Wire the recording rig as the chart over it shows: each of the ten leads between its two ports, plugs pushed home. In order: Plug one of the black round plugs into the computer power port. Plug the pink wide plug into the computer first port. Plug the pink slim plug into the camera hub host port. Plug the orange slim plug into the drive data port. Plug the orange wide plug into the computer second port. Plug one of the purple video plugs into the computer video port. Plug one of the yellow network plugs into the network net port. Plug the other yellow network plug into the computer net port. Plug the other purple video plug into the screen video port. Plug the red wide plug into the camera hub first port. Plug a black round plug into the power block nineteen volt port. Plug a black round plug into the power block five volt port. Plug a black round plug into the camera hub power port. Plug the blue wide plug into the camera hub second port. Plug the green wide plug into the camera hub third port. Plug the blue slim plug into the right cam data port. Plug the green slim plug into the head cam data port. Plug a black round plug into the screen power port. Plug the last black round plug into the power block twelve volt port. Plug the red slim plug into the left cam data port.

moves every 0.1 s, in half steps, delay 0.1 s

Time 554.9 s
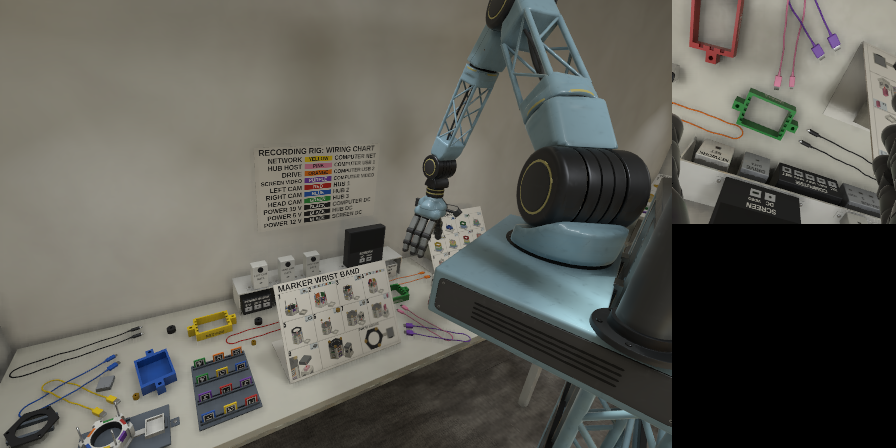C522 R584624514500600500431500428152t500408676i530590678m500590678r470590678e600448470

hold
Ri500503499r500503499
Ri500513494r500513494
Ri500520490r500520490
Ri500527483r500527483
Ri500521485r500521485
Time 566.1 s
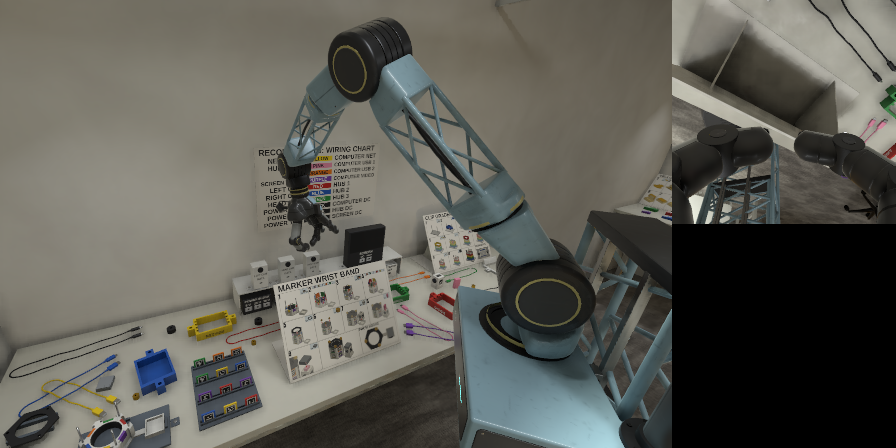C522 R479621489519598494551495586014t500480658i530623658m500517660r470623658e510486409

R546500545500510500500 B501500525
R544502542500510500500 B501500526
R546498543502510500500 B501500526
R546498543502510500500 B501500526
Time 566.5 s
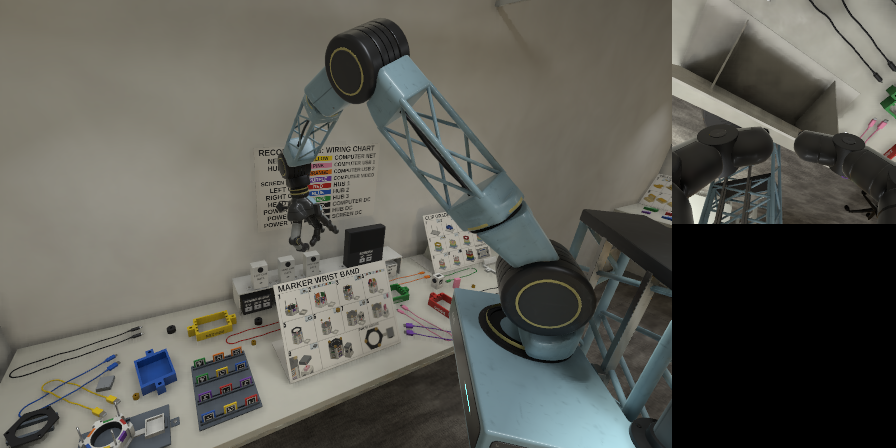C522 R479621489519598494551495586014t500480658i530623658m500517660r470623658e508487409

R548500543500510500500 B501500526
R550500545500510500500 B501500526
R548498545500512498500 B501500526
R548500545500512498500 B501500526
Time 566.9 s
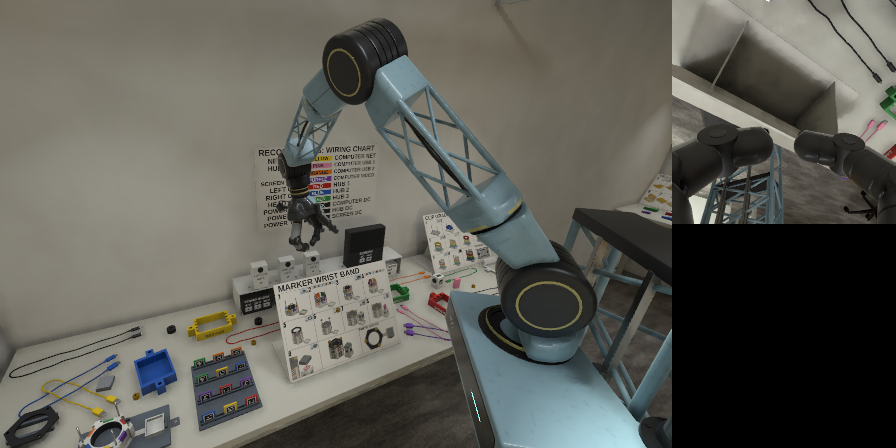C522 R479621489519598494551495586014t500480658i530623658m500517660r470623658e507487407

R546500543500510500500 B501500525
R548500543500510500500 B501500525
R548500543500510500500 B501500526
R546500543500510500500 B501500526
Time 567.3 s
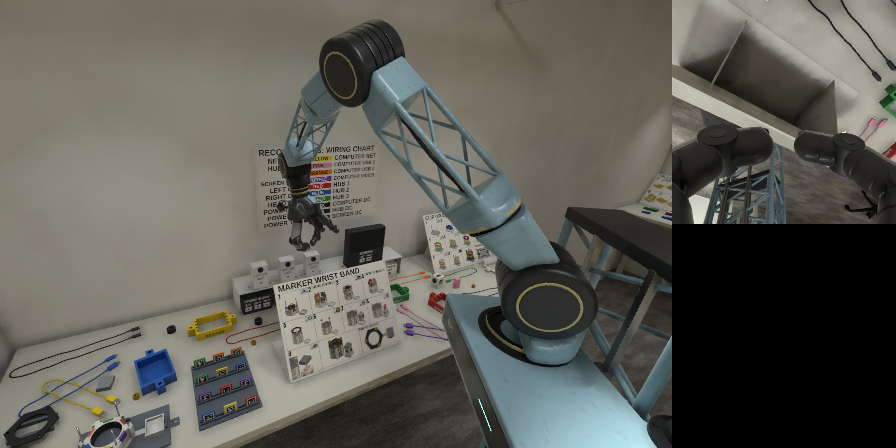C522 R479621490519598494552495586014t500480658i530623658m500517660r470623658e506488406

R546500543502510500500 B501500525
R548500543502510500500 B500500525
R548500543500510500500 B500500525
R546498543500510500500 B501500525
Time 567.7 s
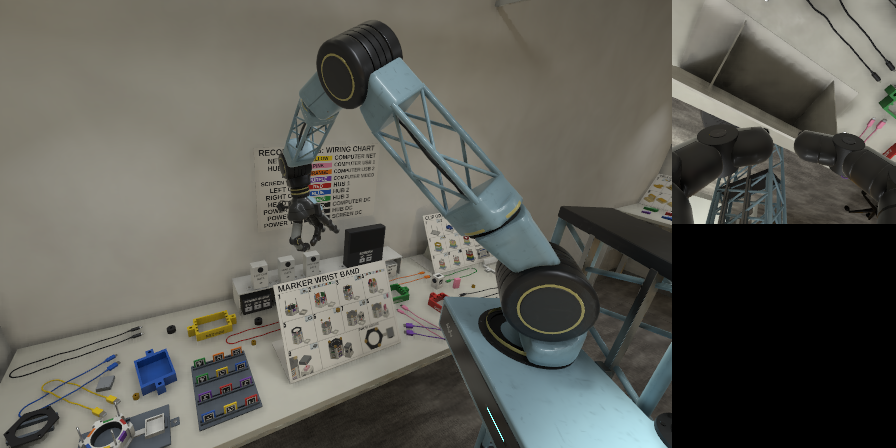C522 R480621490519598494551495586014t500480658i530623658m500517660r470623658e505489405

R544498542500510500500 B501500524
R544500542500510500500 B501500524
R546500543500510500500 B501500523
R545500540500510500500 B501500523
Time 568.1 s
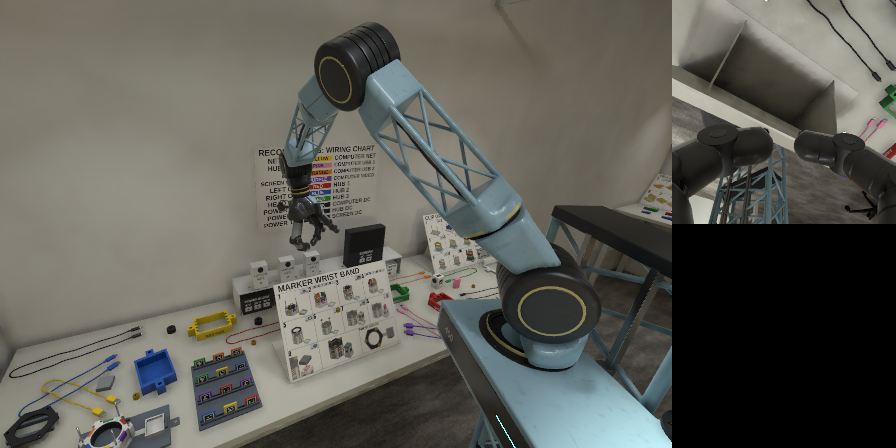C522 R480621490519598494552495585014t500480658i530623658m500517660r470623658e504489405

R543500540500510500500 B501500523
R543500538500510500500e504508521 B501500523
R543500538502508498500e502508521 B501500522
R541500537502508498500e505504524 B500500522
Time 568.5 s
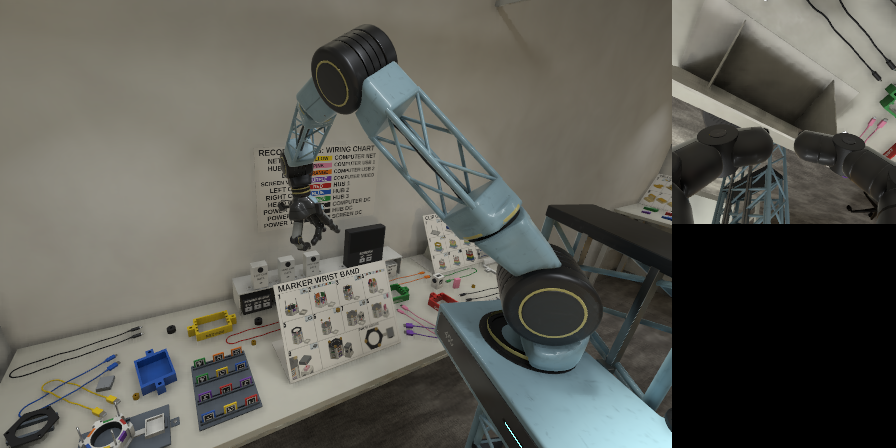C522 R480621490519598494552495585014t500480658i530623658m500517660r470623658e502491404

R541498537500510500500e509504526 B500500521
R541500537500510500500 B501500521
R539500537500508500500 B501500520
R538500535500508500500 B501500520
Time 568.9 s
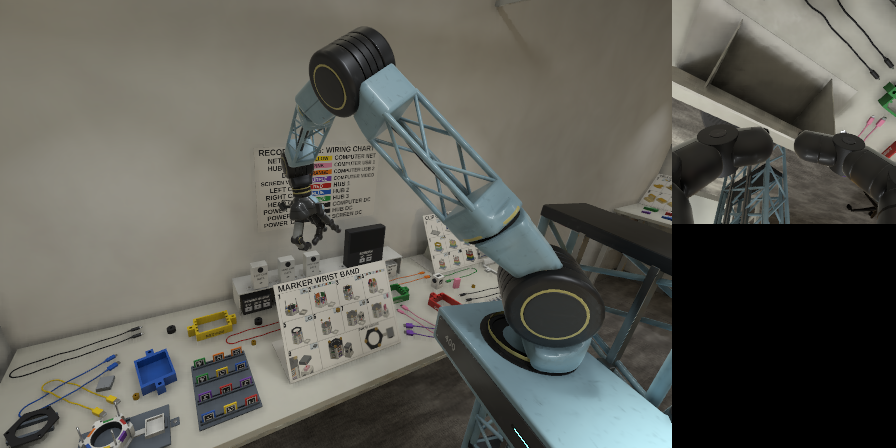C522 R481621491519598494553495585014t500480658i530623658m500517660r470623658e501492403

R540498533500508500500 B501500519
R538498533500508500500 B500500519
R534500532500508500500 B500500518
R536500532500508500500 B501500518
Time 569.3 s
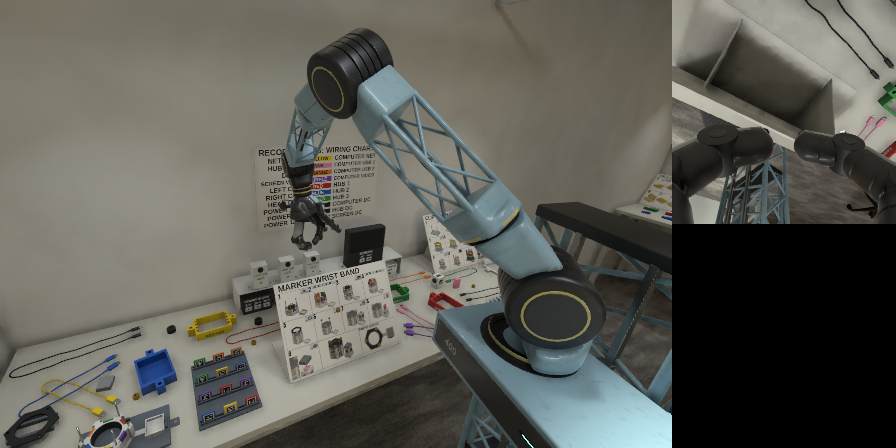C522 R481621491519598494553495585014t500480658i530623658m500517660r470623658e501492402

R535500530500508500500 B501500517
R533500529502506500500 B501500516
R533500529502506500500 B500500516
R531500527500506500500 B500500515
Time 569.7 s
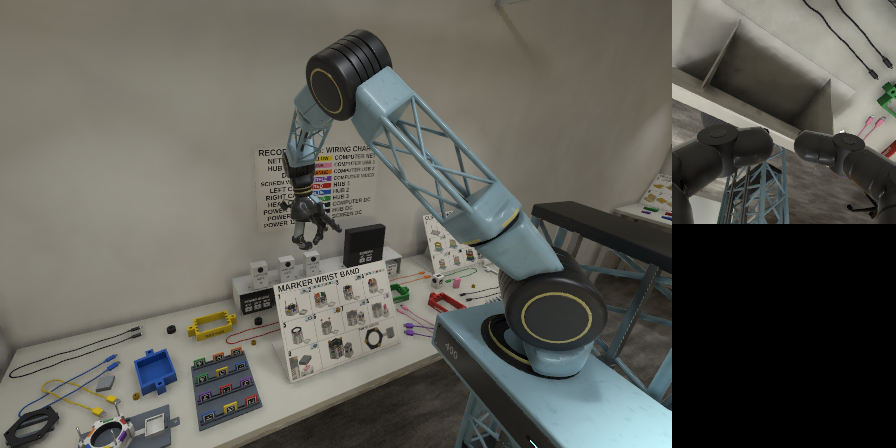C522 R482621492519598494553495585014t500480658i530623658m500517660r470623658e500493402

R529500525500506500500 B500500514
R527500526500506500500 B501500513
R526500524500506500500 B501500513
R526500522500506500500 B501500513
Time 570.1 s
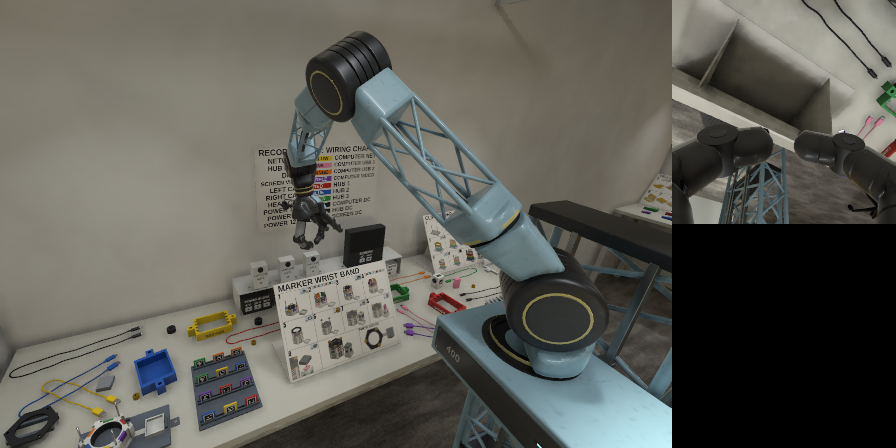C522 R482621493519598494553495584014t500480658i530623658m500517660r470623658e500494402

R524498521500506500500 B500500512
R524498520 B500500511
R523500519500504500500 B500500510
R521500519500506500500 B500500509
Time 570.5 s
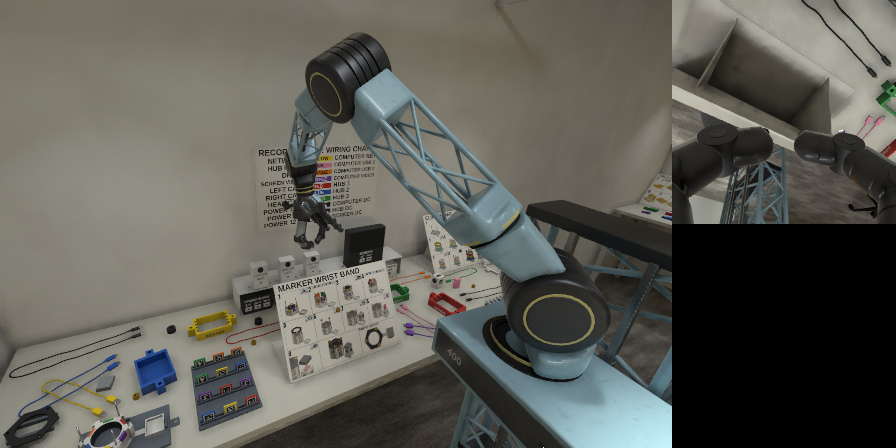C522 R483621493519598494553495584014t500480658i530623658m500517660r470623658e500494402

R519500518 B500500508
R517498516500504500500 B501500508
R516498514 B501500507
R514500511500502500500 B500500506
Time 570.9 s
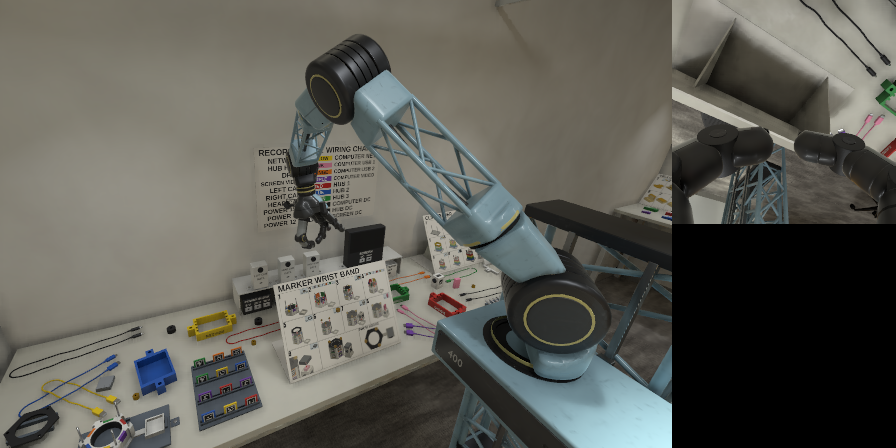C522 R483621494518598493554495584014t500480658i530623658m500517660r470623658e500495403

R514500511500504500500 B500500505
R514500511 B500500504
R510500508 B500500504
R507500506500502500500
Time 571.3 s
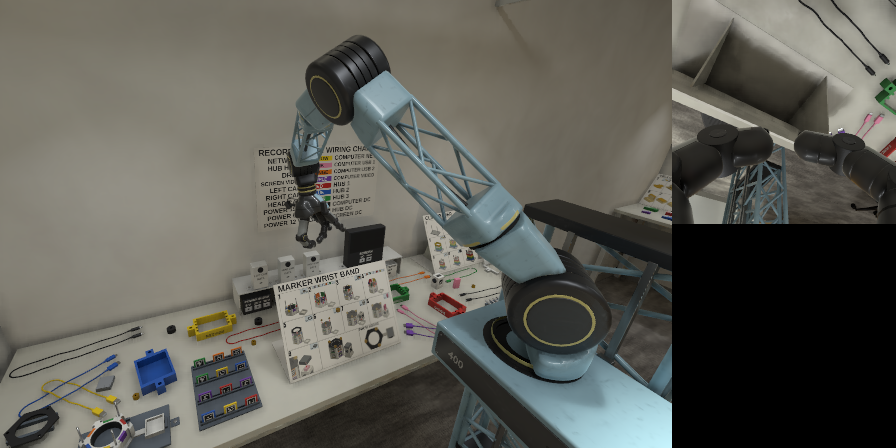C522 R484621495519598493555495584014t500480658i530623658m500517660r470623658e500495403

R507498506 B500500502
R507500506
R505500503
R504500501
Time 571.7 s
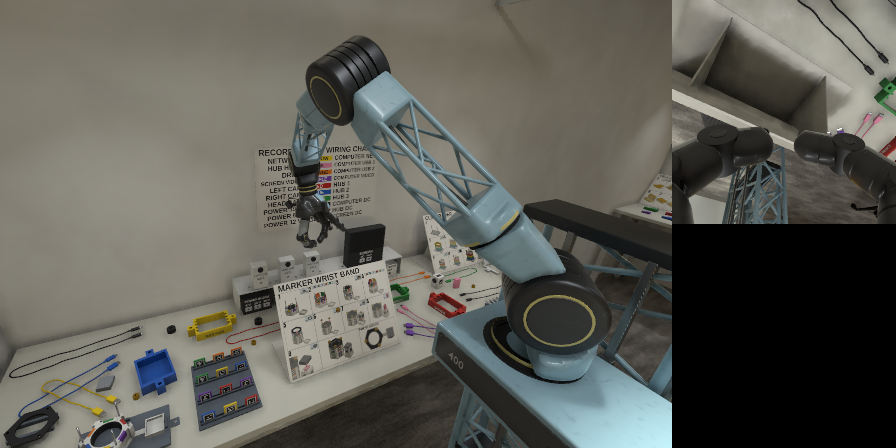C522 R485621495518598493555495583014t500480658i530623658m500517660r470623658e500495404

R503500503502502498500
hold
R500500500500500500500
hold
